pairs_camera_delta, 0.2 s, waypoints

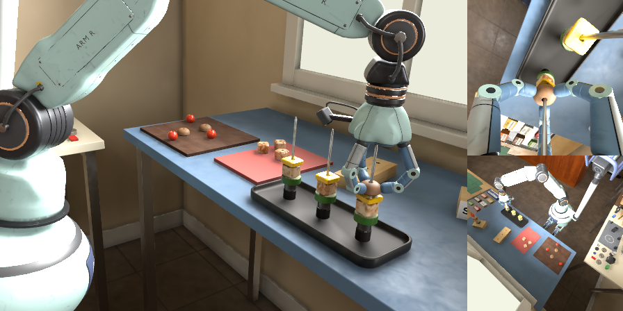R 228 57 727, -4 94 35, 82 -17 55, 30, tips 0 -24 132, 20 11 132, -21 10 132. Base. Camera 405, 3 -94 -35

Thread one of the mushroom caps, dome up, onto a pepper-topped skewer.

position x=+0 y=+0 z=+0 grip=-15 thumb thumb_x=+0 thumb_y=+3 thumb_z=-2 index index_x=-4 index_y=-2 index_z=-2 middle middle_x=+3 middle_y=-2 middle_z=-2
